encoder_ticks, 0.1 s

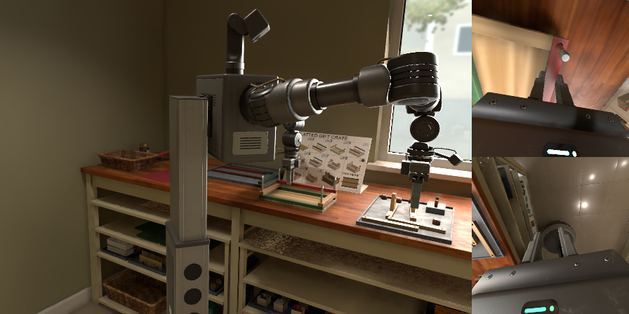R joints 119 64 -124 114 -78 8 2, 433 -457 207, 0 0 -100, -70 -71 0, 33. L joints 93 44 -121 109 -61 -7 100, 464 326 61, 1 -1 -100, 78 62 0, 21. Torso joints 876. Base. Camera -378 -1218 515, 33 92 -19, 94 -34 3
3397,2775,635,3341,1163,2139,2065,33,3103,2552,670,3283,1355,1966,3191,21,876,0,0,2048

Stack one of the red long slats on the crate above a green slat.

3397,2772,636,3340,1162,2141,2067,33,3101,2552,668,3279,1355,1966,3188,0,876,0,0,2048
